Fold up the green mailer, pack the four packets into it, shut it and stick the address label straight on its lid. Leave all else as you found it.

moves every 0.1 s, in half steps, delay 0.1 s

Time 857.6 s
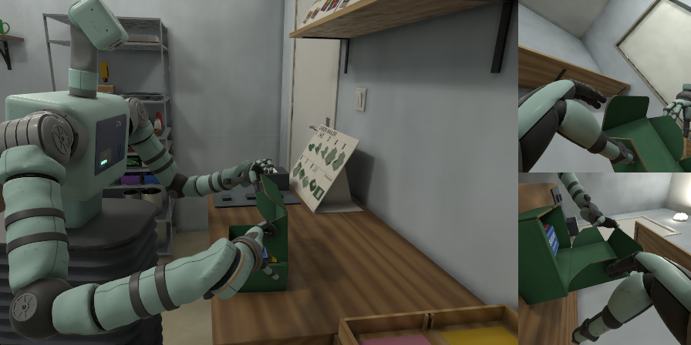C515 R508588412558564551490444582081t512490603i518586605m504590606e416589366 L502570478521534408476592529075t513505605i518417605m503417605e425597552

R494504511510500503500i501505498 L500500493498512503500t501498500
R494504511510500503500 L500500493498512503500
R494502508510500503500i501506497 L500498493498512503500
R494500511510500503500i501507497 L500496493496514505500
R494500511508500503500 L500496493496512505500
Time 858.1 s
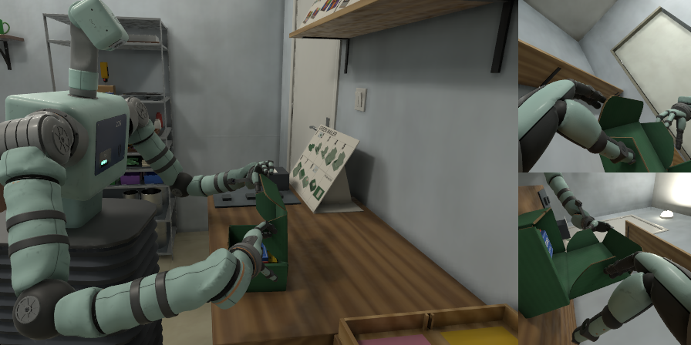C515 R507589414557560557492435576081t512490603i518586605m504590606e415591369 L502570476509533406475592530075t513504605i518417605m503417605e430595550

R497498508504500501500i501507497 L499496494499506502500
Ri500507497 L497498498500502500500
hold
Lt500499500
L499496502
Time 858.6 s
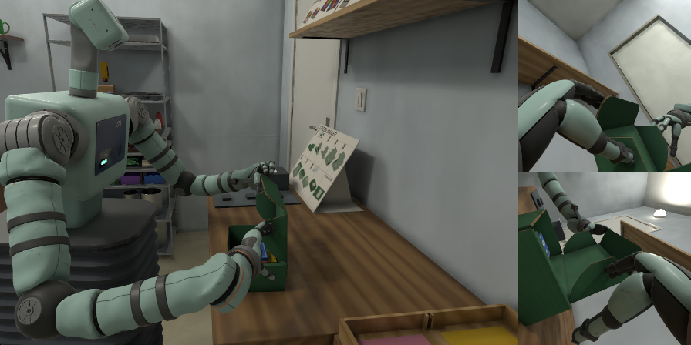C515 R507589415556558559493433574081t512490603i518589604m504590606e414592370 L502570475504532405476592530074t513504604i518417605m503417605e431594550

Lt500499500
Ri501505498
hold
hold
hold
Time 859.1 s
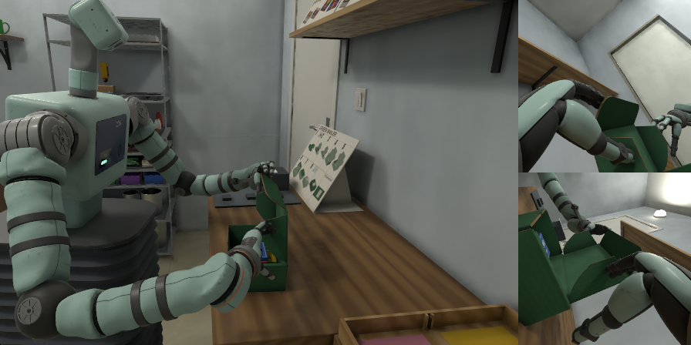C515 R507589415556558559493433574081t512490603i518592603m504590606e414592370 L502570475504532405475592530075t513504604i518417605m503417605e431594550

Ri501502499
hold
Ri501501500
hold
Ri500501500
Ri501500500
Ri500499500
Ri500499500 Lt500499501
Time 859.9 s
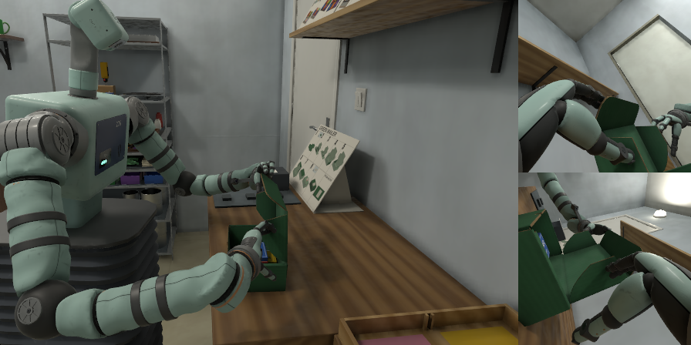C515 R507589415556558559493433574081t512489603i518590604m504590606e414592370 L502570475504532405475592530075t513504604i518417605m503417605e431594550

hold
hold
Lt500499500
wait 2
Ri501504498
hold
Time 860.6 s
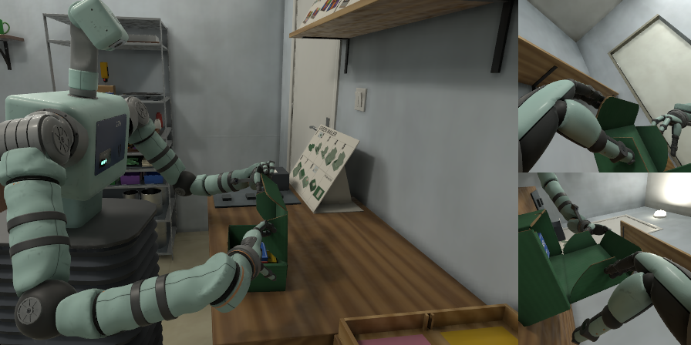C515 R507589415556558559493433574081t512490603i518587605m504590606e414592370 L502570475504532405475592530074t513504605i518417605m503417605e431594550

Ri501505498
hold
Ri501506498
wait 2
Lt500499499
hold
Ri500502499
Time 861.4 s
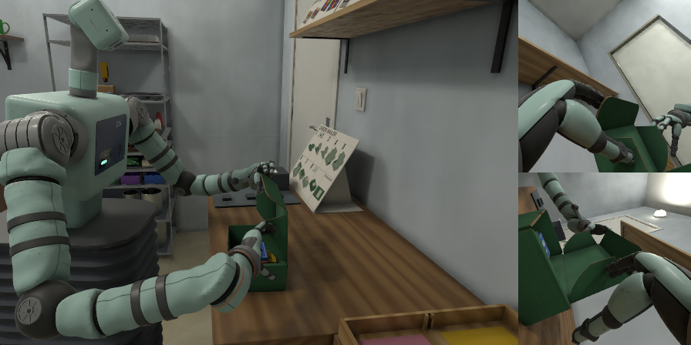C515 R507589415556558559493433574081t512490603i518591604m504590606e414592370 L502570475504532405475592530074t513504604i518417605m503417605e431594550

hold
hold
Ri500501500 Lt500500501
Ri500500501
hold
hold
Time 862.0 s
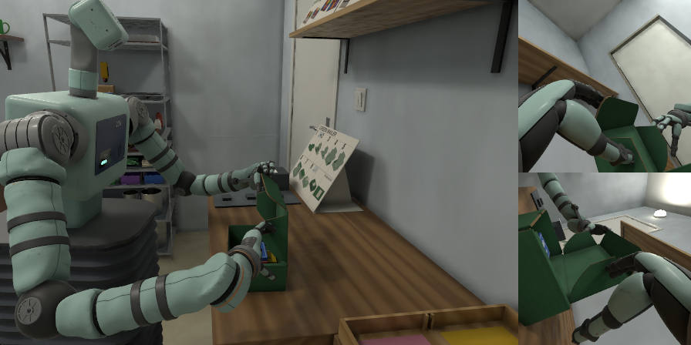C515 R507589415556558559493433574081t512489603i518590604m504590606e414592370 L502570475504532405475592530075t512505604i518417605m503417605e431594550

Ri500499500 L497498500
Lt501499500
hold
Ri500503499
hold
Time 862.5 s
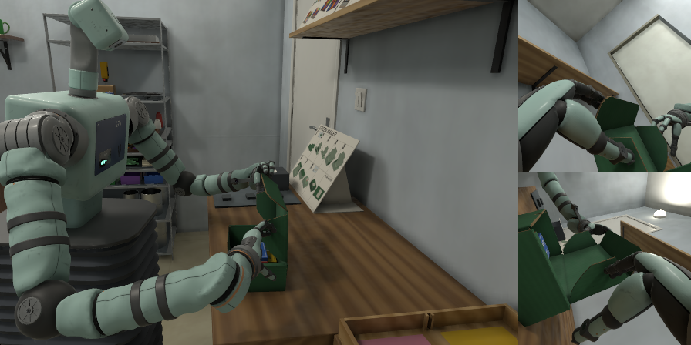C515 R507589415556558559493433574081t512489603i518586605m504590606e414592370 L502570475504532405475592530074t512504604i518417605m503417605e431594550

Ri500505498
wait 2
Ri501504498
hold
Ri501505498
Lt501500501
Ri501506498
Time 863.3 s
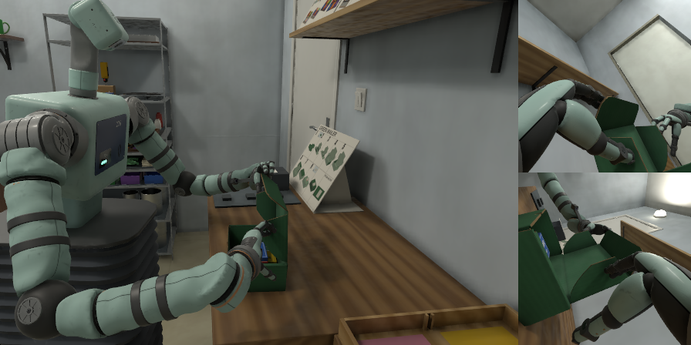C515 R507589415556558559493433574081t512490603i518588605m504590606e414592370 L502570475504532405475592530075t513504604i518417605m503417605e431594550

hold
hold
hold
hold
Ri500502499 Lt500500499
Ri500501499
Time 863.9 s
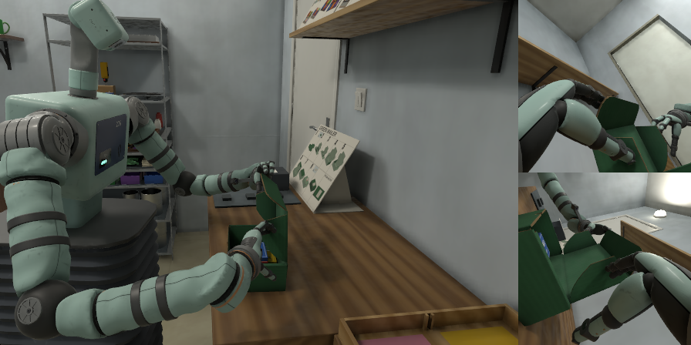C515 R507589415556558559493433574081t512490603i518591603m504590606e414592370 L502570475504532405475592530074t513504605i518417605m503417605e431594550

hold
Ri500501500
hold
Lt500499500
hold
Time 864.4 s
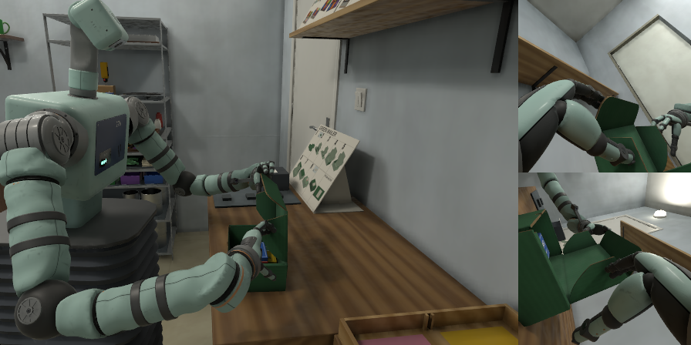C515 R507589415556558559493433574081t512489603i518591604m504590606e414592370 L502570475504532405475592530075t513505604i518417605m503417605e431594550

Ri500501500
hold
Ri501500500 Lt501498501
hold
hold
Ri500501500
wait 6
Lt500499500
hold
hold
Ri500499500
hold
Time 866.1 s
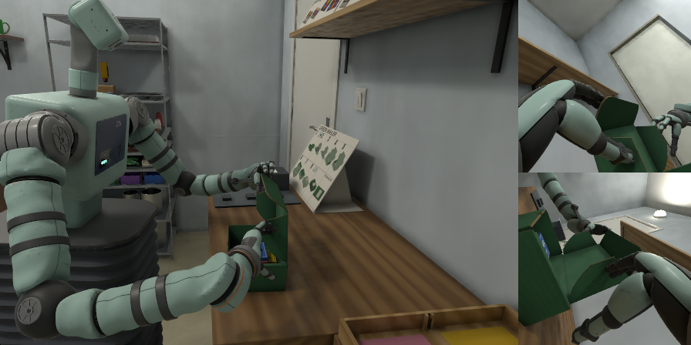C515 R507589415556558559493433574081t512490603i518590604m504590606e414592370 L502570475504532405475592530074t513504604i518417605m503417605e431594550

hold
Ri500501500
hold
hold
hold
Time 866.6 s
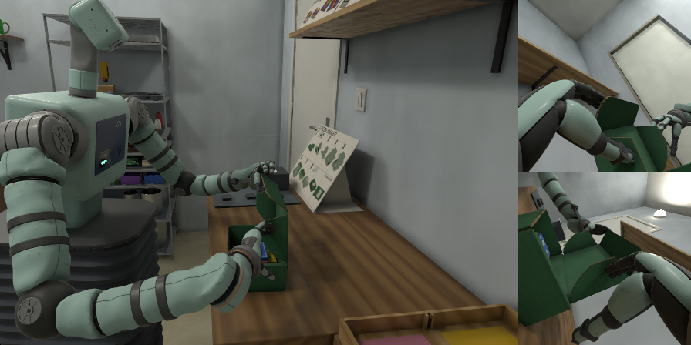C515 R507589415556558559493433574081t512490603i518588605m504590606e414592370 L502570475504532405475592530074t513504604i518417605m503417605e431594550

hold
Ri500502499
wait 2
R496500502 L493500500501500496500t501499501
R494502501i501504498 L491504498502500491500
R494502501i501505498 L488506499501502488500
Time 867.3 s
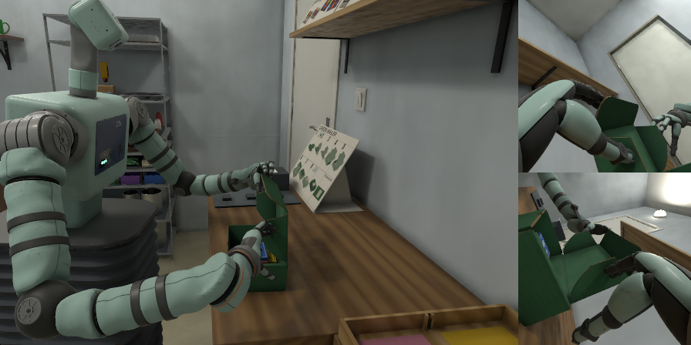C515 R506590415556558559493433574081t512490603i517587605m504590606e414592370 L501571475505533406478593531074t513504605i518417605m503417605e431595549

R494502501500500497500 L488508499501502488500
R494502501i501505498 L490508500500500490500
R493502500i501505498 L490506500500500490500
R492502501500500497500i501505498 L491504498501502488500t499501499
R492502501i501505498 L491506498501502488500
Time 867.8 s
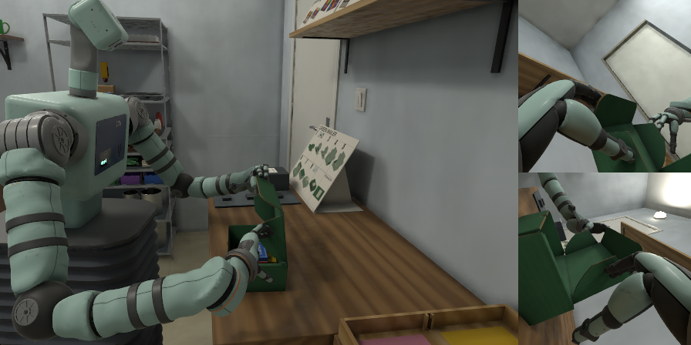C515 R505591415557557559492433574081t512490603i518588604m504590606e412593371 L499573474507533406487594532074t514503605i518416605m503417605e429596548

R492502501500500497500 L488508499501500486500i500502501
R489504502500500497500 L487508500502500484500t499502499
R489506502500500497500 L484508501501500486500
R489506502501500496500 L483510499501500486500t499501500i500503501
R492508501 L484510498502500484500
